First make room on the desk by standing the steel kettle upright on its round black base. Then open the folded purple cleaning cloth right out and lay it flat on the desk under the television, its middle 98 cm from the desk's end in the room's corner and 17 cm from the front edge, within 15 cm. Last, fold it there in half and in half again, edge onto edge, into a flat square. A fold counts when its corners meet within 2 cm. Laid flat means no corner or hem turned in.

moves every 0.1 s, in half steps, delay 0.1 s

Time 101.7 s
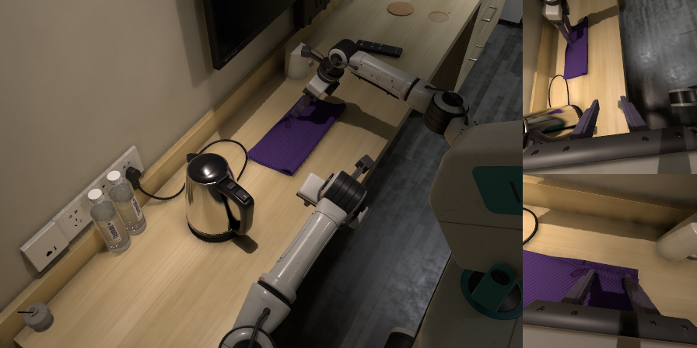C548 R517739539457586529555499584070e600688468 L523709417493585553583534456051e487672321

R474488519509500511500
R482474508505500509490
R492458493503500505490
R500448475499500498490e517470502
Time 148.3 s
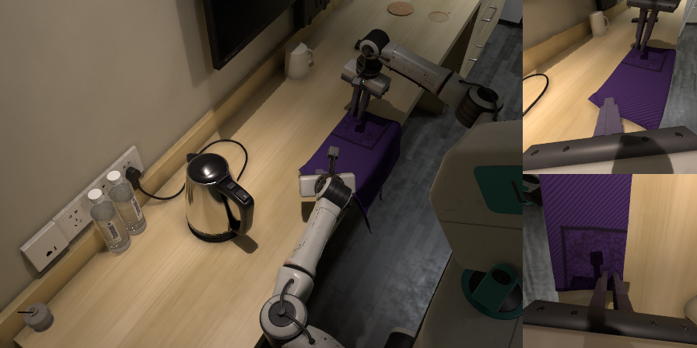C548 R556741530492599513423486563012e616687470 L523739472496561579600500505000e502702347

R443504541513498506500 L442506535509494500500
R448504539513498506500 L447506532508494502500
R458504531509498504500 L459506525505496502500
R473504522508500502500 L472504516503496501500
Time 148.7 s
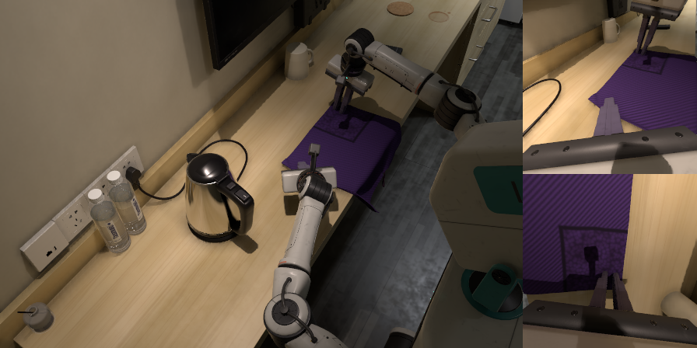C548 R547740536489598518423480561012e604686469 L515739478494557582600500508000e504703349

R485506513 L485500506
L498492501
L510482494497500499500
R499506503 L523478487495502498500
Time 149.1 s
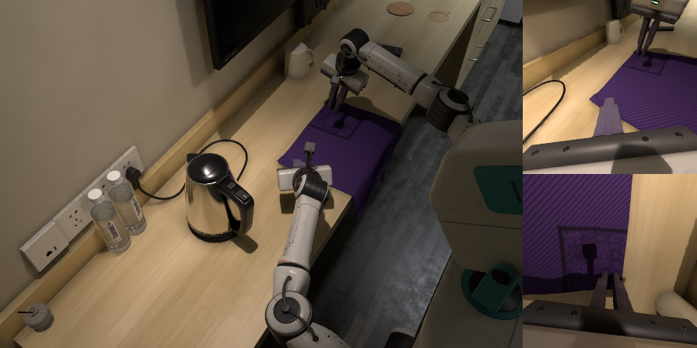C548 R545740538488597521423478560012e602686468 L514737478493557582600500509000e504702349

L531482482491504500500
L538490481489504501500
L535496485493504499500
L525500488495504498500
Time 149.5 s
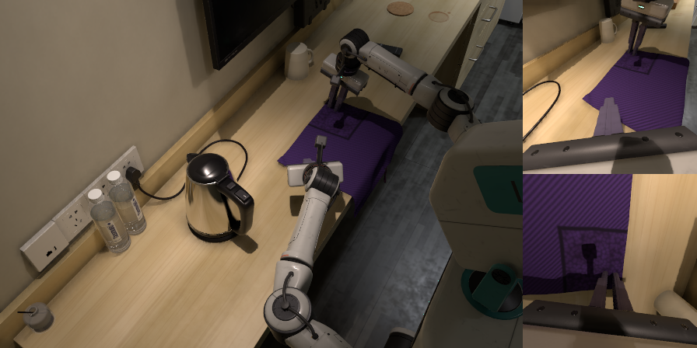C548 R545740538488597521423478560012e602686468 L522734474495562579600500506000e504699349

L510500494
hold
hold
hold
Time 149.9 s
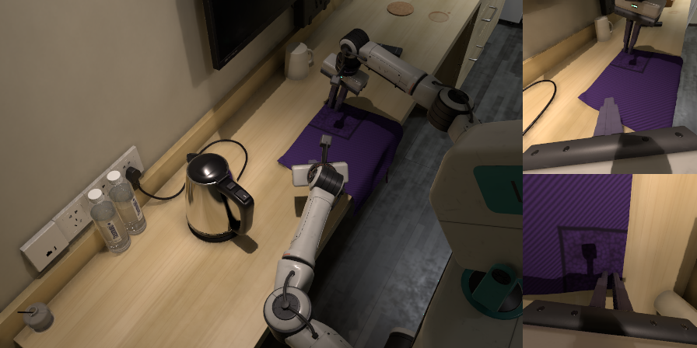C548 R545740538488597521423478560012e602686468 L523734473496563578600500505000e504698349

hold
hold
hold
hold
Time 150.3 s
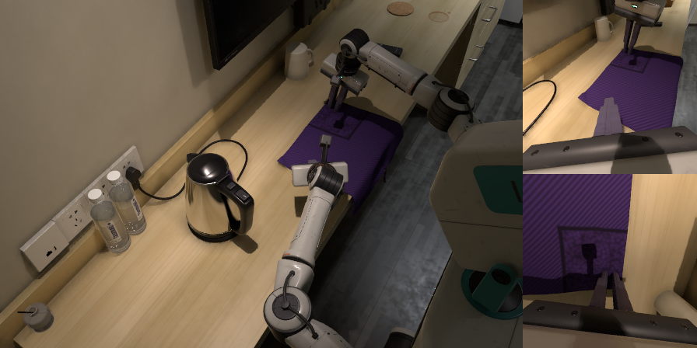C548 R545740538488597521423478560012e602686468 L523734473496563578600500505000e504698349

hold
hold
hold
hold
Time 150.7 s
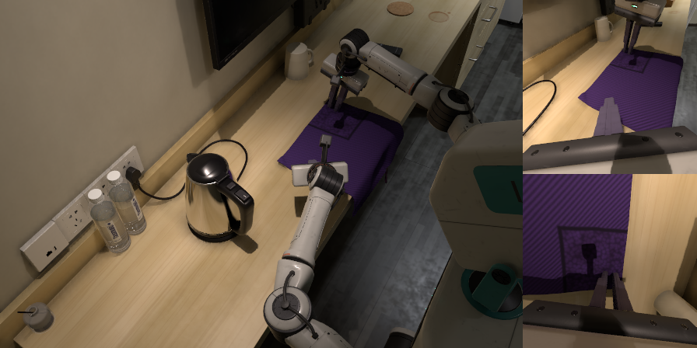C548 R545740538488597521423478560012e602686468 L523734473496563578600500505000e504698349

hold
L499508503
L501514502
L500520500
L500524500
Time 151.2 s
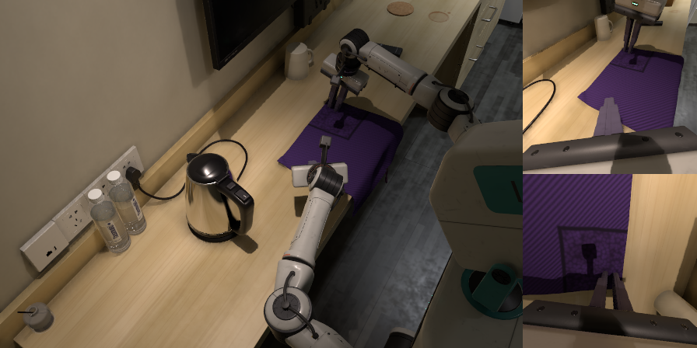C548 R545740538488597521423478560012e602686468 L523736473496563578600500505000e504700349

L500522500
R499506503 L500516500
R492506507504500502500 L493508504503498501500
R484506512506500503500 L485506511504496500500
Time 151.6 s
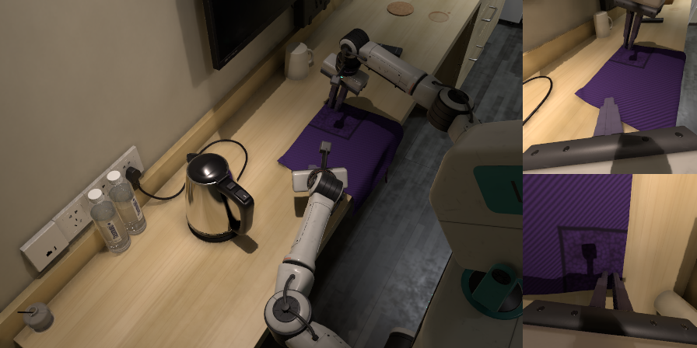C548 R544740538488597521423477560012e602686468 L523739473496562578600500505000e504702349

R472504520510500506500 L470506519507496501500
R460504527514498508500 L459506525510494501500
R454504533518498511500 L452506529513492502500
R452504532518498511500 L451506530514492501500e505512502
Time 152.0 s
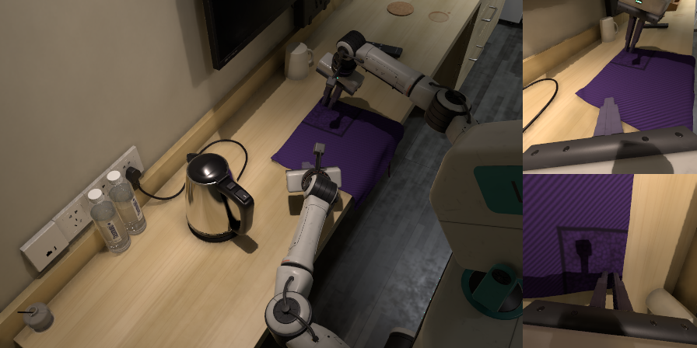C548 R538740542483594529424468557012e599687467 L517739478493556582600500509000e505704349

R453504531518500511500 L452506529514492501500e507510505
R458504531518500511500 L456506527513492502500
R467504523514498508500 L466506521510494501500
R477504516509500504500 L476506514505494502500
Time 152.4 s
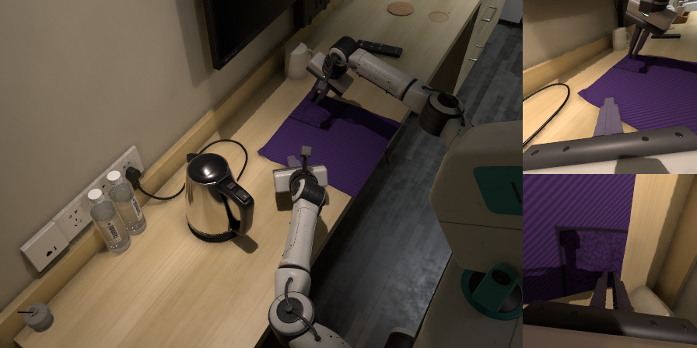C548 R529739548475588540427456552012e596688466 L508739484488547587599500514000e507706350

R489498509504500502500 L487498505
R500488500501500502504 L496488498500498500514
R509470492500500500500 L505472493498502501508
R520456486496500498510 L515460487494506501517
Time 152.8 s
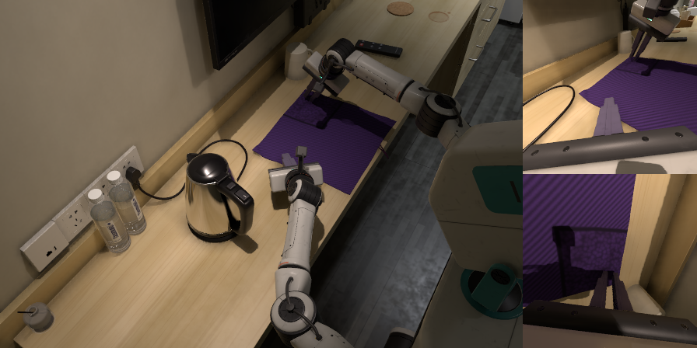C548 R527737549474587542427454551012e597687467 L506737484486546588599500516000e506705350

R537460477492498493500 L529462479489512504500
R555470467486496492516 L542468472485518506519
R570476461482496489500 L550472467483524507500
R577480457480496486500 L555478464482528508503
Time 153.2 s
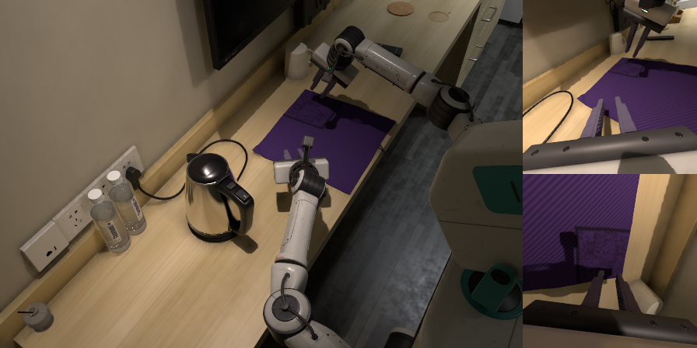C548 R539728542479592534424463553028e606684469 L514728478495554584600505502027e502697348

R580484455478496485500e541482504 L557484463482528508500
R580488455479496487500e546484504 L555488464482528508500
R577496454481496488500 L552494466482530505500
R576506455482496489503 L551504469480530502500
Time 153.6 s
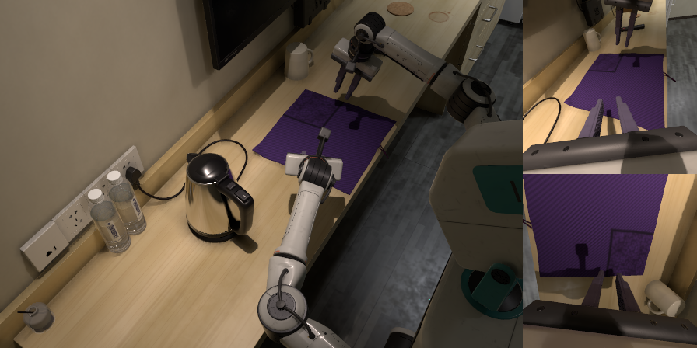C548 R556726532487597520419478555028e618681470 L527725470509565575597510479030e501692347

R574512456481496490500 L550510471479530500500
R575514458482498489500 L550512471481530499500
R570514458483498491500 L546514472484530500500
R565514461484498493500 L543514474486526499500
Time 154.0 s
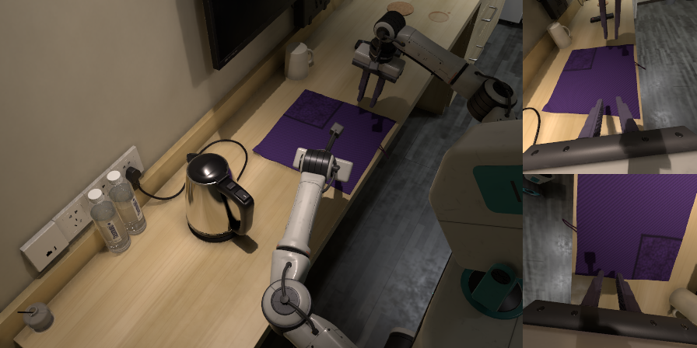C548 R572728523494599508417490555031e630684470 L538728463525575561590506456030e504691350

R549510470487498494500 L532510480488520500500
R531506482493498495500 L520506486491514500500
R515504489 L509502495
hold
